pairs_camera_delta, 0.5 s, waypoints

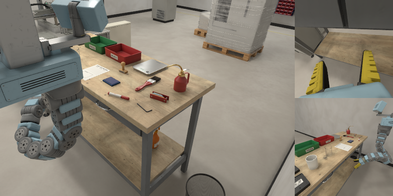R -563 25 1451, 20 8 98, 96 17 -21, 92. Base. Camera 1555, 3 -84 -55

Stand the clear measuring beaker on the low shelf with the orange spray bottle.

position x=-55 y=-109 z=-40 rotation rx=+1.5 ry=+1.9 rz=+1.0 | base forward=+0 left=+0 turn_left=+0.0
